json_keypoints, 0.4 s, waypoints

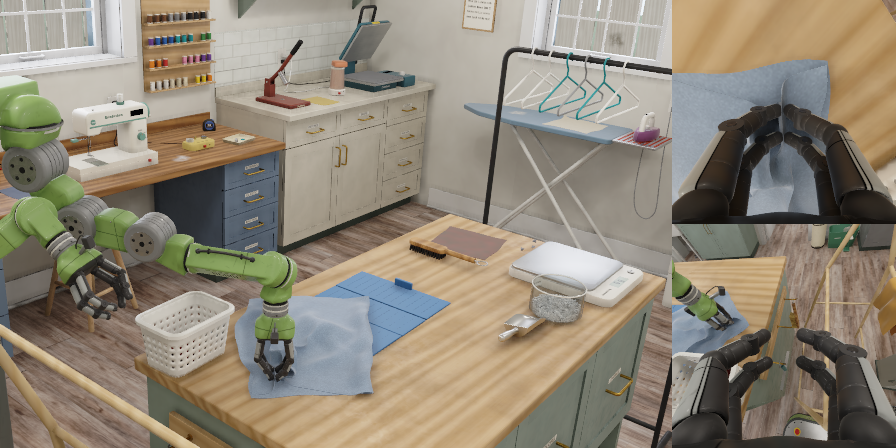R 456 138 1162, 73 24 -64, 20 -97 -14, 28, tips 19 -22 146, 18 22 147, -18 22 147, -18 -22 147. L 614 452 928, 5 -5 -100, -75 -66 0, 0, tips 19 6 148, 18 -9 148, -18 -8 148, -18 7 147. Camera 1706 -711 1924, -58 73 -36, 77 64 5
{"right": {"points": [368.0, 108.6, 1238.8, 451.0, 160.7, 1165.5, 460.5, 114.3, 1158.9], "thumb": [18.6, -21.9, 146.3], "index": [18.4, 22.0, 146.5], "middle": [-18.4, 22.2, 146.5], "ring": [-18.4, -22.2, 146.5]}, "left": {"points": [608.5, 457.7, 1048.1, 606.7, 445.1, 928.4, 621.7, 458.2, 928.4], "thumb": [18.8, 6.2, 147.5], "index": [18.4, -9.3, 147.8], "middle": [-18.4, -7.9, 147.6], "ring": [-18.4, 7.1, 147.2]}}

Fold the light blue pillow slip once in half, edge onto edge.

{"right": {"points": [367.6, 108.5, 1238.9, 450.5, 160.9, 1165.6, 460.1, 114.1, 1159.0], "thumb": [18.6, -21.8, 146.3], "index": [18.4, 21.9, 146.6], "middle": [-18.4, 22.1, 146.6], "ring": [-18.4, -22.1, 146.6]}, "left": {"points": [615.2, 457.7, 1049.2, 613.1, 444.8, 929.5, 628.2, 458.0, 929.5], "thumb": [18.0, -29.2, 121.9], "index": [18.4, 39.0, 108.3], "middle": [-18.4, 39.4, 108.5], "ring": [-18.4, -38.5, 109.2]}}
